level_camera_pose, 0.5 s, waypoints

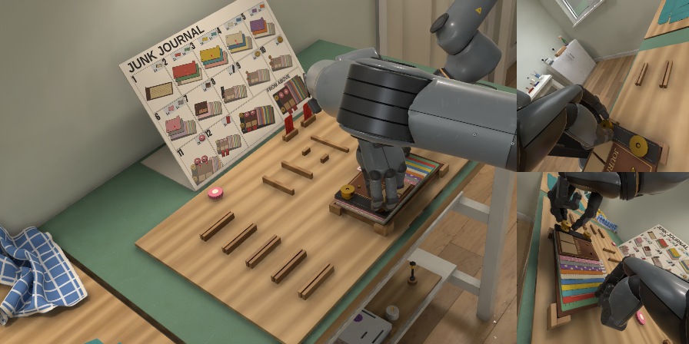R 197 734 975, -16 99 -1, -98 -16 -11, 0, tips 23 42 81, 24 49 124, 6 43 75, -13 40 67. L 110 703 802, 0 100 0, -21 0 98, 19, tips 18 -28 124, 25 -63 124, 6 -64 125, -14 -43 57. Base. Camera 1581, -9 61 79, 99 14 0
R549684494484599499402484489000t500500500i500500500m500500500r500500500 L528676451500600500479500598019t500500500i500500500m500500500r500500500 B500500500

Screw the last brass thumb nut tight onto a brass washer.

R549684494484599499402484491000t500502499i500501500r500500501 L528676451500600501478499598037t499508500i501489501m500491500r500502510 B500500501
